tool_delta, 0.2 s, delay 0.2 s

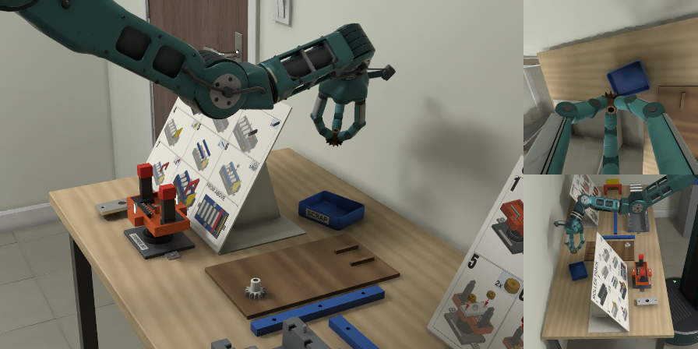R 151 455 1331, -5 94 34, -17 32 -93, 13, tips 0 -14 152, 13 7 153, -13 8 152. Base. Camera 646, 0 38 92, 100 -1 0

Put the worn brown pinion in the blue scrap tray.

R504513539500500500487t500503499i496496498m503497498 B500500500
